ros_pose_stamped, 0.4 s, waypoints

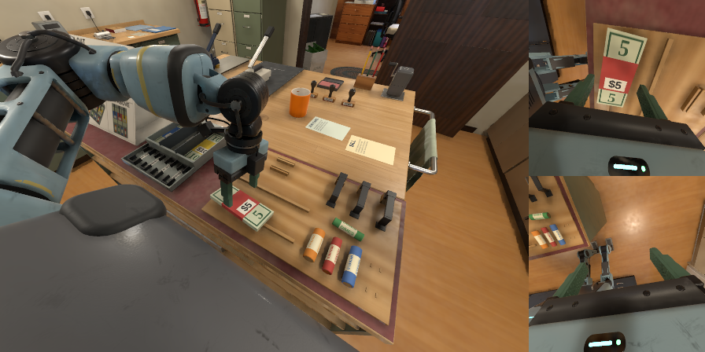R 322 -288 257, 0 0 -100, 0 -100 0, 110. L 372 216 68, -20 0 -98, 97 -10 -20, 76. Base. Head 32 49. Camera 189 41 404, 56 35 -75, 52 -85 0
right_pose: {position: {x: 0.3221, y: -0.2882, z: 0.2574}, orientation: {x: 1.000, y: 0.000, z: 0.000, w: 0.000}}
right_gripper: {position: 0.1100}
left_pose: {position: {x: 0.3715, y: 0.2163, z: 0.0683}, orientation: {x: -0.738, y: -0.667, z: 0.076, w: 0.069}}
left_gripper: {position: 0.0763}
base: {forward: 0.0000, left: 0.0000, turn_left: 0.000}
head: {pan: 0.551, tilt: 0.850}

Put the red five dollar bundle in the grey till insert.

left_pose: {position: {x: 0.3696, y: 0.2170, z: 0.0565}, orientation: {x: -0.738, y: -0.667, z: 0.076, w: 0.069}}
left_gripper: {position: 0.0793}
head: {pan: 0.549, tilt: 0.850}
